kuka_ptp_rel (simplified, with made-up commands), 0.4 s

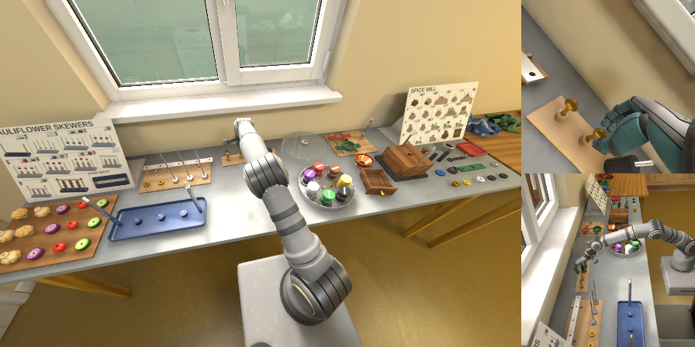R joints -25 50 -26 63 24 34 -5, 674 109 75, 0 -1 -100, 100 6 0, 21, tips 13 23 105, 18 56 106, 3 57 105. Torso joints 446. Base. Camera 16 143 636, 64 -13 -75, -20 -98 0

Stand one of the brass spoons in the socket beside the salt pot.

PTP_REL {A1 0.06, A2 -0.01, A3 0.08, A4 0.12, A5 0.01, A6 -0.13, A7 -0.08}
GRIP(6.6)
SET_thumb({thumb_x 1.1, thumb_y 12.9, thumb_z -3.8})
SET_index({index_x -0.2, index_y -8.2, index_z -2.9})
SET_middle({middle_x 1.0, middle_y -2.6, middle_z -1.2})
